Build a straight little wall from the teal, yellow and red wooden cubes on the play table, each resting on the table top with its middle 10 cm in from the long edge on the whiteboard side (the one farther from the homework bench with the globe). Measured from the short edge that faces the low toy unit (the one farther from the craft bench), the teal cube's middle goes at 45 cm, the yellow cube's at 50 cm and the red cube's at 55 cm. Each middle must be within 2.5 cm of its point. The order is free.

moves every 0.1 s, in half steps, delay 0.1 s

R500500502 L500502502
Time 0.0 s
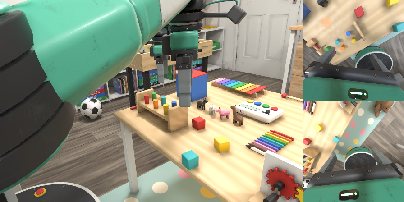C522 R517543361500600500481500402110e473510283 L508563461500600500481500402110e452546524

L502502499500502500500
L512510491498508501500
L531522474493518503500e525510479
L551536457489528504500e540514468
L568546438487540503500e556516454
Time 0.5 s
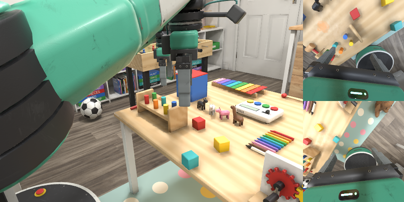C522 R516543361500600500481500402110e473510283 L514567456498600496469496405110e457548521

L578556420487550503500e570516438
L586562405489558502500e579508426
L590564398493564496500e583500417
L590560396497566493500e582490412
L583554402500564490500e576480411
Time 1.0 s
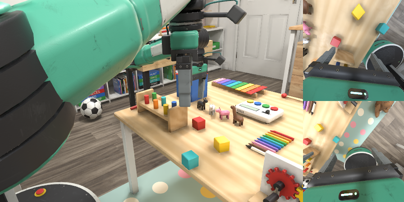C522 R517543361500600500481500402110e473510283 L537582432493599491426489434110e477550501

L575544415505560489500e567474417
R500500502 L565532431507552487500e554470426
L556522447509542490500e543472438
L539512466506530491500e529476455
L523508483504518493500e516488477
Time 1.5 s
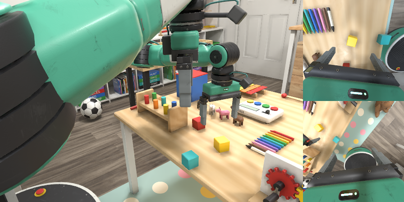C522 R517543361500600500481500402110e473510283 L553591415498600499404498471110e491543483

hold
hold
hold
hold
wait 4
L499510504500500500466
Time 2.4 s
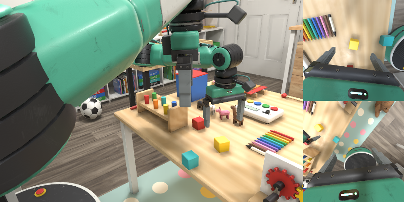C522 R517543361500600500481500402110e473510283 L554591414500600500403500474110e491543483

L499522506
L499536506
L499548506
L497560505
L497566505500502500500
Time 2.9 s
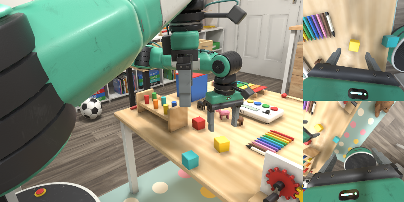C522 R517543361500600500481500402110e473510283 L554600415500600500403500474076e490547483

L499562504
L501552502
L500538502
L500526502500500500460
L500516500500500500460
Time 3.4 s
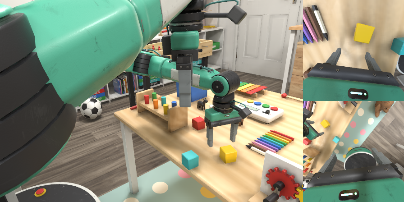C522 R517543361500600500481500402110e473510283 L554613416500600500403500475076e489552481

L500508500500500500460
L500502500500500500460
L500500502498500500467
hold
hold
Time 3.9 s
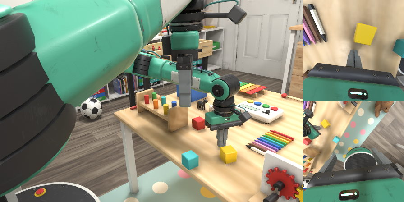C522 R517543361500600500481500402110e473510283 L554615415500600500403500475000e488553481

hold
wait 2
L498474500500500500540
L498446500500500500540e507472504
L498424491500500500540e512462501
L499422479500500500540
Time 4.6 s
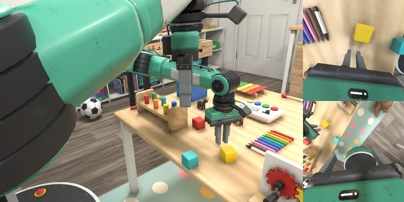C522 R517543361500600500481500402110e473510283 L554607415500600500403500475038e489548482

L502440455500502500530
L506468438
L506492440500502500500
L504500456
L501502478500502500500
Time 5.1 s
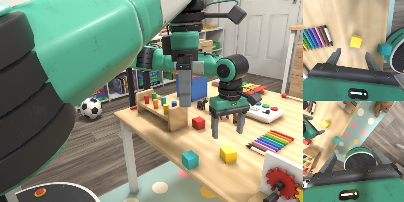C522 R517543361500600500481500402110e473510283 L555597402500600500403500476076e494546472

hold
L500500502
hold
L500504502
L500524500
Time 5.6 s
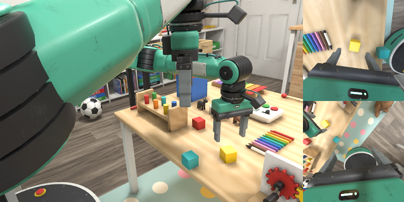C522 R517543361500600500481500402110e473510283 L555597400500600500403500477076e495546471

L498544500
L497554497500502500500
L497552495
L497546497
L498536500
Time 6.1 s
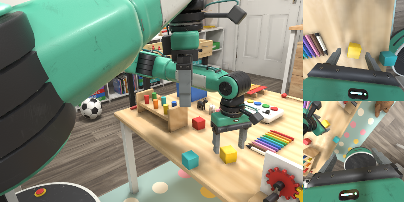C522 R517543361500600500481500402110e473510283 L555610399500600500402500478076e493552469

L499528504
L499520504500500500460
L500510502500500500460
L498502500500500498460
L498500501500500498460
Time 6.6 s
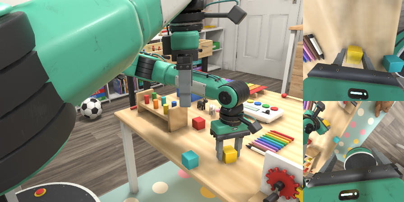C522 R517543361500600500481500402110e473510283 L555615399500600500402500478040e493554468

L500500502498500500490
L500500502498500500490
L500500502500500500490
hold
hold
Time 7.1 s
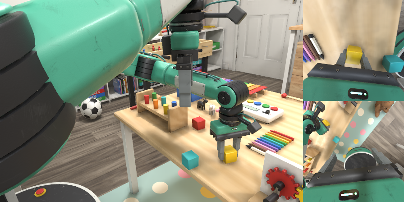C522 R517543361500600500481500402110e473510283 L555615400500600500402500478039e493554469

hold
hold
L500472500e505482503
L495446503e508472510
L479436520500492500500e499474533
L459448536500482500500e488484553
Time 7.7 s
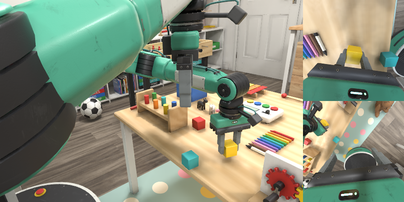C522 R517543361500600500481500402110e473510283 L553606401500600500403500476039e493550472

L451466544500474500500
L447484543500468502500
L445498542500464502500
L447502541500466502500
L454504538500476500500
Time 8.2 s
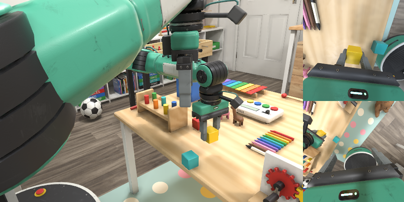C522 R517543361500600500481500402110e473510283 L539602412500600500414500450039e486550488

L462508530500486500500
L477506517500492502500
hold
L500500502500500500500
hold
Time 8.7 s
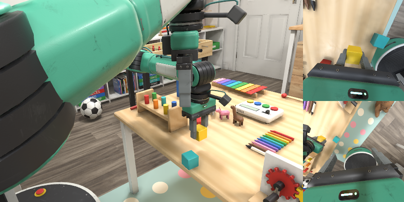C522 R517543361500600500481500402110e473510283 L534603416500600500417500444039e483551493

L500502502
L498520500
L498540500
L498546500
L498542501
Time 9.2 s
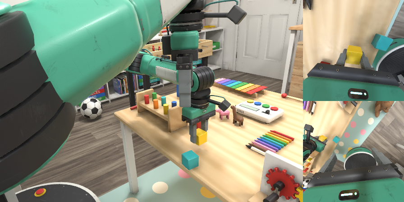C522 R517543361500600500481500402110e473510283 L534609415500600500417500444039e482554492

L497532503
L497522503498500500524
L499512504
L499504504500500500500
L500500502
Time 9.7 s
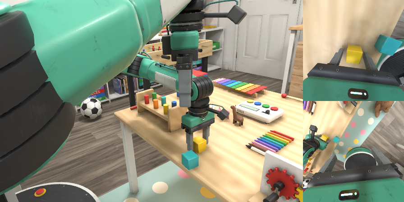C522 R517543361500600500481500402110e473510283 L533614416500600500417500444063e481556493

L500500500
hold
hold
hold
R497494487e490484481 L501478502
R493486468e480464464 L501454502500500500513e509476504
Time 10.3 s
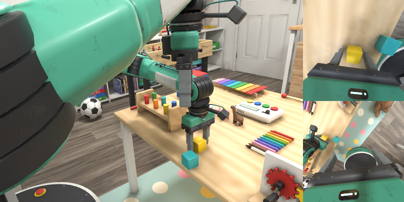C522 R517543360500600500481500402110e472509282 L534613416500600500417500444063e481555492

R489476442e468448445 L496430493500502500500e514466501
R488474427e462456436 L490422481500504500500
R489478434e466476445 L479436460500508500500
R491486453 L469458441500512500500
R495492476 L463480432500512502500
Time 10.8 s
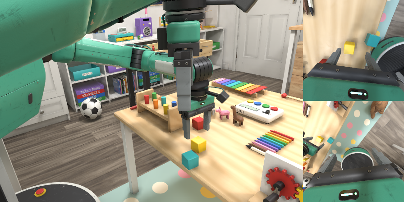C522 R514537344500600500481500402110e465500269 L530597408500600500414500448076e485549489

R497496493 L464494434500510500500
L471504448500506500500
L479508466
R500500502 L488506483
hold
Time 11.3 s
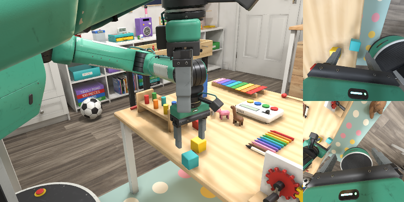C522 R514537343500600500481500402110e464500268 L523597396500600500412500452076e489552482

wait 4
R499498504 L500500502500502500500
hold
hold
L500500500
hold
L500504502
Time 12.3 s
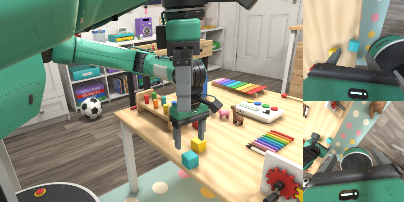C522 R514537343500600500481500402110e464500268 L523597395500600500412500453076e489552481

L499520504
L499540504
L499550504500502500500
L501552502
L500548502
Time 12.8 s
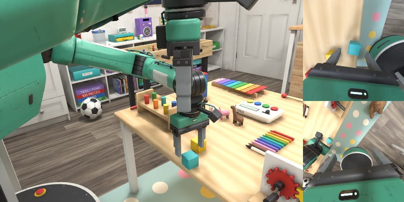C522 R514537343500600500481500402110e464500268 L523607396500600501411500454076e487556481

L500540502
L500528502
L498520500498500500460
L498512500498500500460
L500508502500500500460
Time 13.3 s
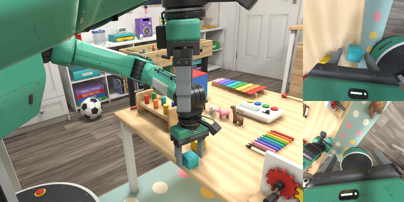C522 R514537343500600500481500402110e464500268 L523614396500600500411500454049e486559481

L500504502500500500460
L500504502500500500490
L500504502500500500490
L500504502500500500490
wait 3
L500478502e506484499
L501454506
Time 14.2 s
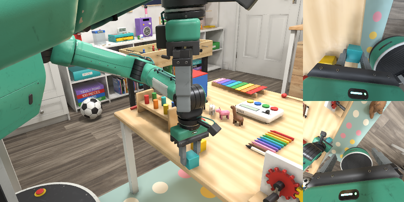C522 R514537343500600500481500402110e464500268 L523613396500600500411500454039e486558481

L506438528500498500500
L510442556500496500500
L514458581500492500500
L513482593500488500500
R500500502 L509496594500486500500
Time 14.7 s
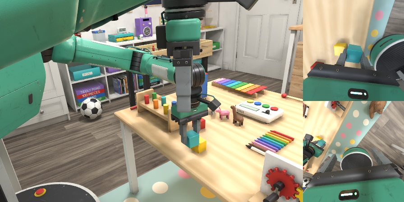C522 R514537343500600500481500402110e464500268 L526601411500600500414500449039e482551494

L507502584500488500500
L505506565
L502510546502496500500
L500508525
hold
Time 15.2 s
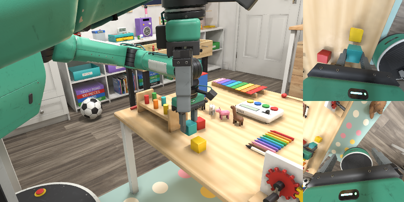C522 R514537343500600500481500402110e464500268 L527602426500600501417500444039e475549504

hold
hold
L500522500
L498542500
L498550500e497512497
L498544501498500500500e499510498
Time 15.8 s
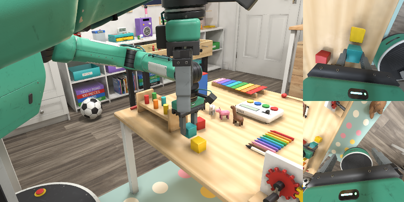C522 R514537343500600500481500402110e464500268 L527608426500600501417500444039e475551503

L500532502
L500524502500500500524
L500512500500500500500
hold
hold
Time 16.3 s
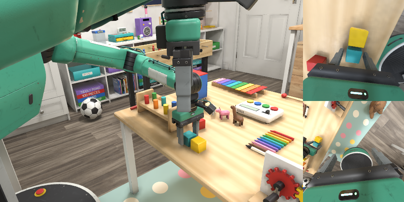C522 R514537343500600500481500402110e464500268 L526614426500600500417500444063e474553503

hold
hold
L501472504
L503444507500500500513
L507422522503502503500
L515420541507506506500
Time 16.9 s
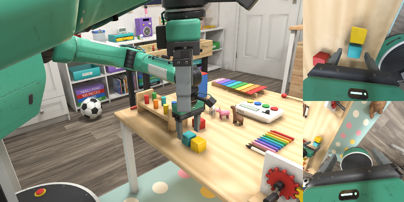C522 R514537343500600500481500402110e464500268 L527604428499600501417500444076e475549504

L529436568511510507500
L539464587515514508500
L543488596514514510500
L542500592515512508500e498478510
L534512576511508505500e498484508
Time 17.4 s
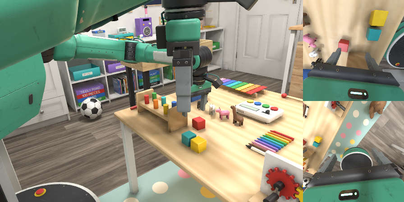C522 R514537343500600500481500402110e464500268 L537595450493599513411500454076e474542508

L525516551506504501500
L512512527502502500500
hold
hold
hold
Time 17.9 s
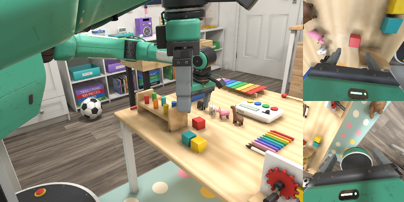C522 R514537343500600500481500402110e464500268 L540597457492598516410500456076e474541509

L500502502
hold
hold
L500502500
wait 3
L503520497
L506540491
L504550491
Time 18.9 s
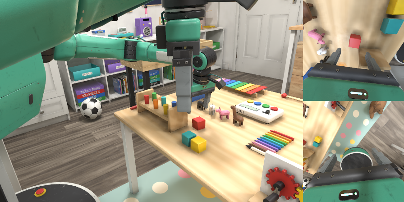C522 R514537343500600500481500402110e464500268 L540600456492598516410500455076e474543507

L501550494
L500548498
L502542499
L500532500
L500522500500498500460
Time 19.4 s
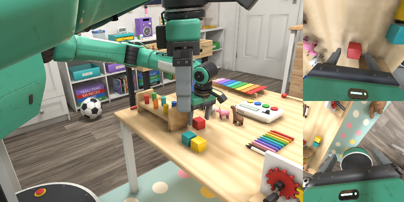C522 R514537343500600500481500402110e464500268 L541612454492598516410500455076e475547505

L500512500500498500460
L500508500500500500460
L500502502500500500460
L500502502500500500490
L500502502498500500490
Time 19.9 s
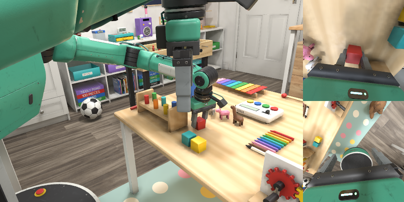C522 R514537343500600500481500402110e464500268 L541614454492598516411500455039e475548505

L500502502498500500490
hold
hold
L501472502
L501444496
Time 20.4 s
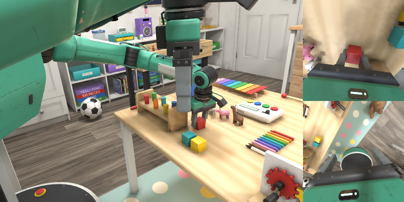C522 R514537343500600500481500402110e464500268 L541614454492598515411500455039e475547505

L499432469500498500500
L497444436500496500500e530484470
L497462407500494500500
L498480393500492500500
L496492388500490500500
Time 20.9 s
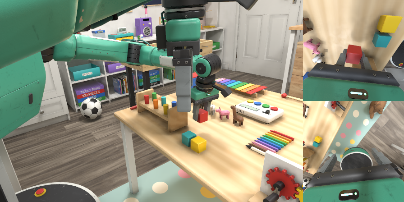C522 R514537343500600500481500402110e464500268 L541600439492599515412500452039e482545496

L493494389500490500500
L492500395500490500500
L495506400500492500500e534510426
L500514422e525508438
L502518447498498500500e515508454
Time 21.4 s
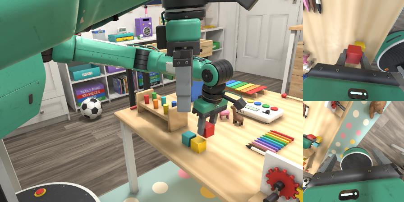C522 R514537343500600500481500402110e464500268 L540600411490598515417500445039e492549477

L500512475498498500500
L499504494
hold
hold
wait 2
L500498502
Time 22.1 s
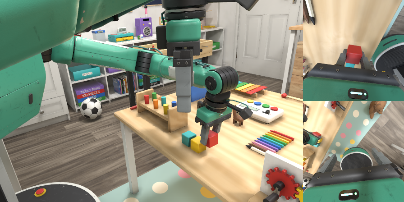C522 R514537343500600500481500402110e464500268 L540602406490598514417500444039e492550475

hold
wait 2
L500520500
L500542500
L500550500
L502542500
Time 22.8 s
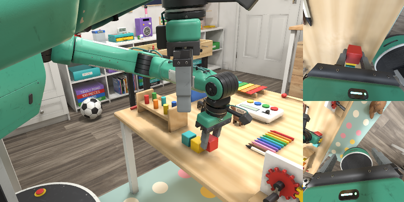C522 R514537343500600500481500402110e464500268 L540609406490598515417500444039e492552474

L501532502
L500524502500500500524
L500514502
hold
hold
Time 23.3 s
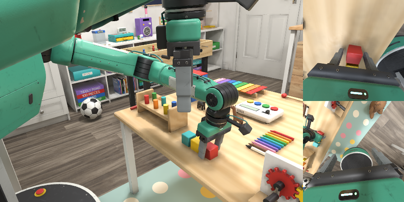C522 R514537343500600500481500402110e464500268 L541615406490598515417500444063e491555473

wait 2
L503474495
L505444489500500500513
L505416487
L505402487
L507400487e522438493
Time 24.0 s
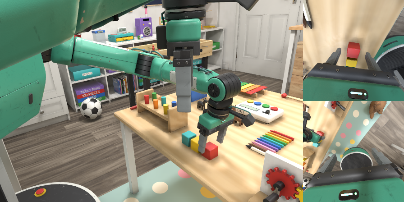C522 R514537343500600500481500402110e464500268 L542602404490598515417500444076e494549471

L509408488e524416493
L510424492e520422494
L506444493e512448493
L503470497
hold
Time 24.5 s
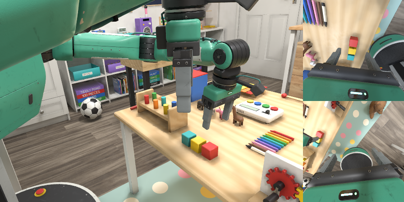C522 R514537343500600500481500402110e464500268 L544582401490598515417500444076e498533470

hold
hold
hold
hold
hold
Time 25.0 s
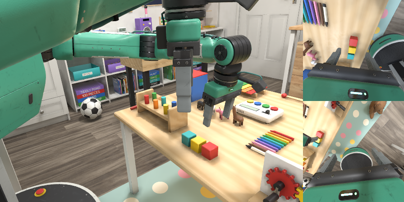C522 R514537343500600500481500402110e464500268 L544581401490598515417500444076e498533470

hold
hold
hold
hold
hold
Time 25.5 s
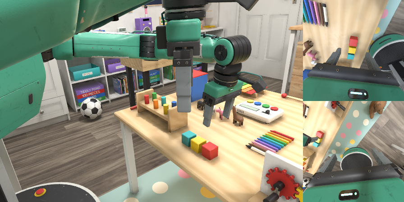C522 R514537343500600500481500402110e464500268 L544581401490598515417500444076e498533470

done
